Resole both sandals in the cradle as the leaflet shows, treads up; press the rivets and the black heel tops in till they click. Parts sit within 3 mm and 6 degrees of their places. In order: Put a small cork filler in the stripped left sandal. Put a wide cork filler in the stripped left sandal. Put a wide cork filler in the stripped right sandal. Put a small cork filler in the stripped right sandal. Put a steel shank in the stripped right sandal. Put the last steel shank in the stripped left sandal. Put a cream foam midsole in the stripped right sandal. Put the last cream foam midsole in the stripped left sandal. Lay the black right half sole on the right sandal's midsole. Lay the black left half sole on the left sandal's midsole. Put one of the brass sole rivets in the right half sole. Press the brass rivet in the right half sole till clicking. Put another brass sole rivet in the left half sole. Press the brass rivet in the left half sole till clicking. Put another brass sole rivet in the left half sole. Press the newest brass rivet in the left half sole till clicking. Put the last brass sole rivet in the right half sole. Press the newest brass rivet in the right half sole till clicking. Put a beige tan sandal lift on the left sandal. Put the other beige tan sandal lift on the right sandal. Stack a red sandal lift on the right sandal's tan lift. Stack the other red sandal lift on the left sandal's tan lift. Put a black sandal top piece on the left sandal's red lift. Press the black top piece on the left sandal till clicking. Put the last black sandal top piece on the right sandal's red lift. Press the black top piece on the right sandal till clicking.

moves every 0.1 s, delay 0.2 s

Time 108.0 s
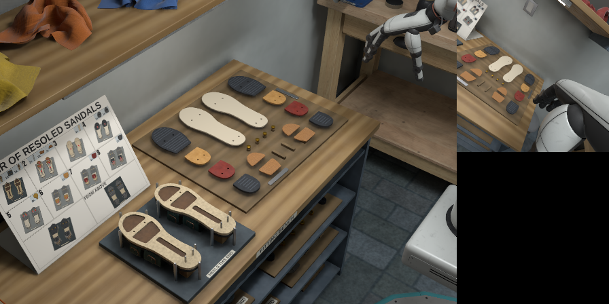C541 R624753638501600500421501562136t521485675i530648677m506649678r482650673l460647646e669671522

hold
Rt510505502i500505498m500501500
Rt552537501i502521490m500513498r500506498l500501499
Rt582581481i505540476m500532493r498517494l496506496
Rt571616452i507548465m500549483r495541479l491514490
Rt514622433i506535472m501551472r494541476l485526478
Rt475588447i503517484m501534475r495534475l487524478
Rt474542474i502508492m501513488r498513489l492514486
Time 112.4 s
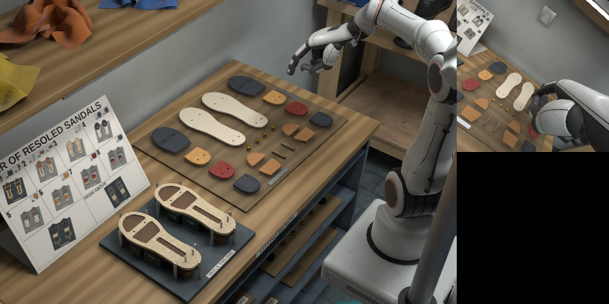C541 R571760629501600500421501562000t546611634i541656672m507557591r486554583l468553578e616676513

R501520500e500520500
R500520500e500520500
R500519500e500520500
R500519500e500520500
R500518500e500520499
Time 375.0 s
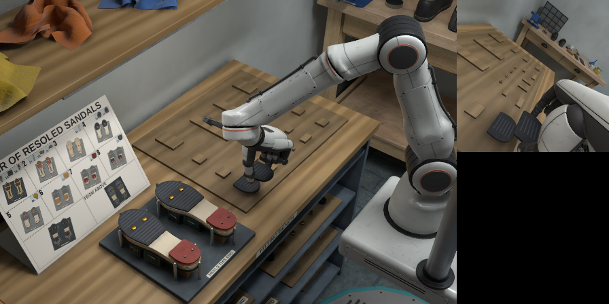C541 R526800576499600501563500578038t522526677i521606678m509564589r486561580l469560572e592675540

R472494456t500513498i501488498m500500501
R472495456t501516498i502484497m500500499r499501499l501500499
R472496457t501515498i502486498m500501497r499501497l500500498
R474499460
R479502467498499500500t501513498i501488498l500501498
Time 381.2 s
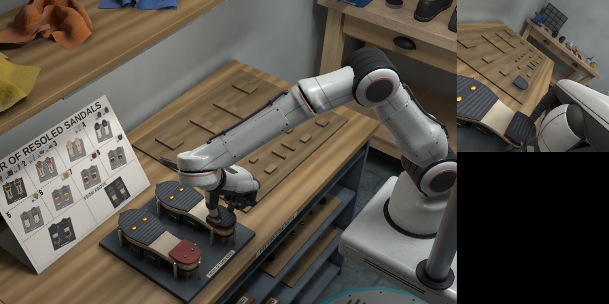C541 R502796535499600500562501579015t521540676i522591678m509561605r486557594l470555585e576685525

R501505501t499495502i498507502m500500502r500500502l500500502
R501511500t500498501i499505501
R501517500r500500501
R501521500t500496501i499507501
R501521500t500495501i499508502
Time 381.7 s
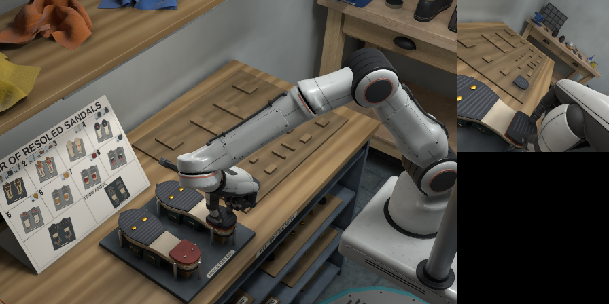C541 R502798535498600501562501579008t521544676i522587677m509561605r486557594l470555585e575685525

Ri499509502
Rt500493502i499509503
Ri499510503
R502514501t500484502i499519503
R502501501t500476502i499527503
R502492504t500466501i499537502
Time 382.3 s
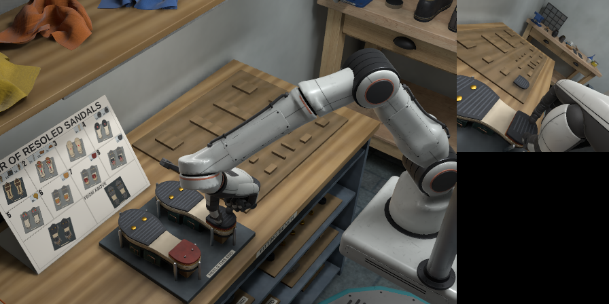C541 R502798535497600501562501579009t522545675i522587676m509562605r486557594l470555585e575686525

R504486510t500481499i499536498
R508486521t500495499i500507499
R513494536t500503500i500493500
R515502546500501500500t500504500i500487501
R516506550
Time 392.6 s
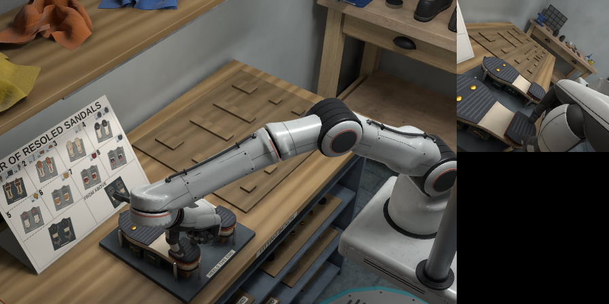C541 R479796507499600500562500579009t522544675i522586677m509561604r486557592l470556583e558708511

R501510500
R502517501i499502500
R502521501t500499500
Ri499503501
Ri500503501
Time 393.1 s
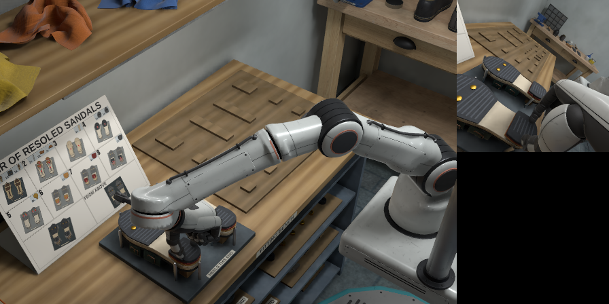C541 R479797507498600501562501579014t521541677i522590677m509562605r486557594l470555584e557708511

Rt501500500m499500500
Rt501504499i501501500r500500499
R501513501t500501500i500503501
R501501501t500492501i499511502m501500500
R501489501t500481501i499520502
R502478501t500478500i499523501r500500501
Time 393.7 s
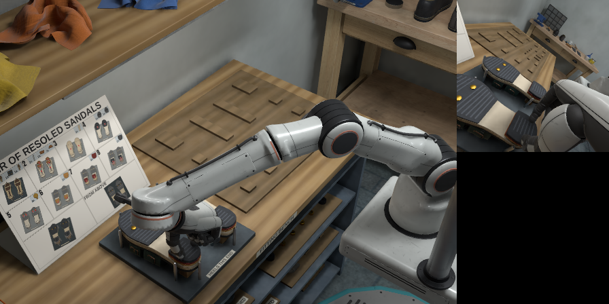C541 R479797506498600501562500579014t522541676i522591677m508562606r486557594l470555584e557708511

R508466502
R517460503
R526460504
R534467504500500500500
R534476504
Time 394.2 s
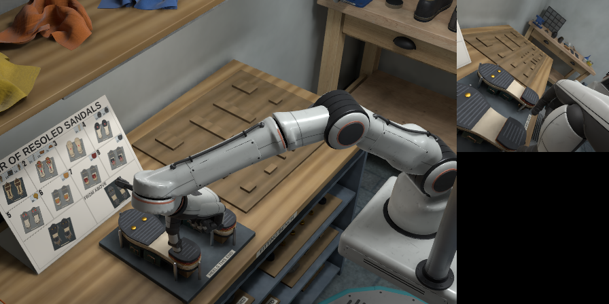C541 R482784507499600500562501579048t521519676i521614678m509562606r486557594l470555584e562701513

R527484504
R517491502
hold
hold
hold
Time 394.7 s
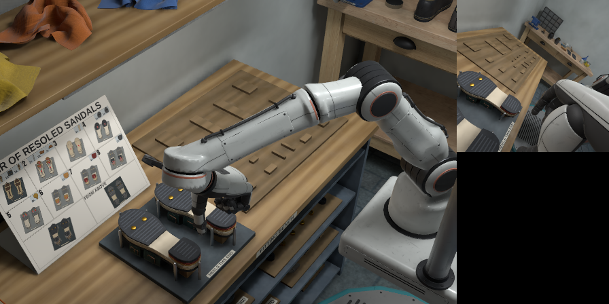C541 R496772509498600500561502579049t521518676i521614678m509562606r486557594l470555584e576687516

R502500501
hold
hold
hold
R501499500
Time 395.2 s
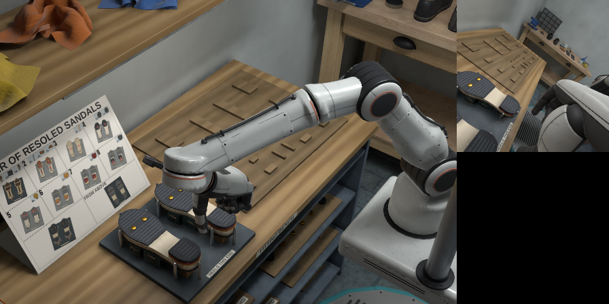C541 R497773509499600500562501579049t521518676i521614678m509562606r486557594l470555584e575688516

hold
hold
hold
hold
hold
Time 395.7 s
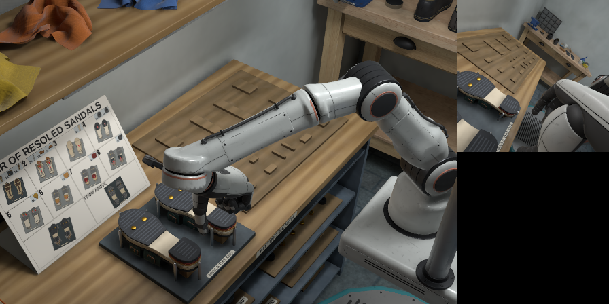C541 R497773509499600500562501579049t521518676i521614678m509562606r486557594l470555584e575688516

done
